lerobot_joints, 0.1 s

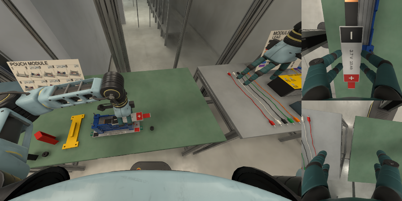R joints 90 73 -65 90 -90 115 92, 449 -440 340, 0 0 -100, -25 97 0, 112, tips 19 -66 131, 19 66 131, -19 66 131, -19 -66 131. L joints 72 46 -77 130 -100 97 91, 343 114 174, 0 -1 -100, 99 15 0, 40, tips 18 27 131, 19 -29 131, -19 -29 131, -19 28 131. Torso joints 782. Base. Head 0 54. Camera 126 -1 622, 58 0 -81, 0 -100 0
{"right_j1.pos": 90.3, "right_j2.pos": 73.2, "right_j3.pos": -65.1, "right_j4.pos": 89.8, "right_j5.pos": -90.1, "right_j6.pos": 115.0, "right_j7.pos": 92.2, "right_grip.pos": 100, "right_thumb_x.pos": 18.6, "right_thumb_y.pos": -66.1, "right_thumb_z.pos": 131.1, "right_index_x.pos": 18.6, "right_index_y.pos": 65.9, "right_index_z.pos": 131.1, "right_middle_x.pos": -18.6, "right_middle_y.pos": 65.9, "right_middle_z.pos": 131.1, "right_ring_x.pos": -18.6, "right_ring_y.pos": -66.0, "right_ring_z.pos": 131.1, "left_j1.pos": 71.7, "left_j2.pos": 45.7, "left_j3.pos": -77.4, "left_j4.pos": 130.4, "left_j5.pos": -100.4, "left_j6.pos": 97.1, "left_j7.pos": 91.2, "left_grip.pos": 36, "left_thumb_x.pos": 18.4, "left_thumb_y.pos": 27.4, "left_thumb_z.pos": 130.7, "left_index_x.pos": 18.6, "left_index_y.pos": -29.2, "left_index_z.pos": 130.8, "left_middle_x.pos": -18.6, "left_middle_y.pos": -29.0, "left_middle_z.pos": 131.0, "left_ring_x.pos": -18.6, "left_ring_y.pos": 27.7, "left_ring_z.pos": 130.8, "t1.pos": 781.6, "forward.pos": 0.0, "left.pos": 0.0, "turn_left.pos": 0.0, "pan.pos": 0.1, "tilt.pos": 54.4}

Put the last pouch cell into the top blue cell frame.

{"right_j1.pos": 90.3, "right_j2.pos": 73.2, "right_j3.pos": -65.1, "right_j4.pos": 89.8, "right_j5.pos": -90.2, "right_j6.pos": 115.0, "right_j7.pos": 92.2, "right_grip.pos": 100, "right_thumb_x.pos": 18.6, "right_thumb_y.pos": -65.8, "right_thumb_z.pos": 131.2, "right_index_x.pos": 18.6, "right_index_y.pos": 65.7, "right_index_z.pos": 131.2, "right_middle_x.pos": -18.6, "right_middle_y.pos": 65.7, "right_middle_z.pos": 131.2, "right_ring_x.pos": -18.6, "right_ring_y.pos": -65.7, "right_ring_z.pos": 131.2, "left_j1.pos": 71.0, "left_j2.pos": 54.3, "left_j3.pos": -76.0, "left_j4.pos": 131.7, "left_j5.pos": -99.4, "left_j6.pos": 95.7, "left_j7.pos": 83.7, "left_grip.pos": 23, "left_thumb_x.pos": 18.4, "left_thumb_y.pos": 14.5, "left_thumb_z.pos": 127.7, "left_index_x.pos": 18.6, "left_index_y.pos": -9.1, "left_index_z.pos": 125.7, "left_middle_x.pos": -18.6, "left_middle_y.pos": -9.0, "left_middle_z.pos": 125.9, "left_ring_x.pos": -18.6, "left_ring_y.pos": 7.9, "left_ring_z.pos": 125.0, "t1.pos": 781.7, "forward.pos": 0.0, "left.pos": -0.1, "turn_left.pos": 0.0, "pan.pos": 0.1, "tilt.pos": 54.4}
